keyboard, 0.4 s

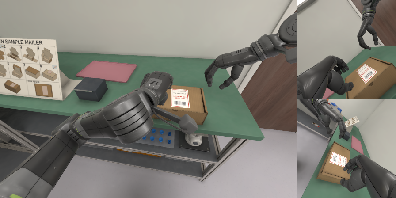R 243 274 361, -8 100 4, -90 -9 42, 25, tips 15 27 124, 21 67 126, 4 67 125, -13 67 122, -27 69 109. L 49 270 310, 21 82 53, -32 57 -76, 39, tips 15 -20 124, 21 -74 126, 4 -74 125, -13 -74 122, -27 -77 109. Base. Head 9 34. Camera 446, -2 69 73, 100 3 0

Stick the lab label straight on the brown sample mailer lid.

R> d1 z17 thumb 0 -2 0 index 0 2 0 middle 0 4 0 ring 0 4 0 little 0 5 0 L> a1 r1 z3
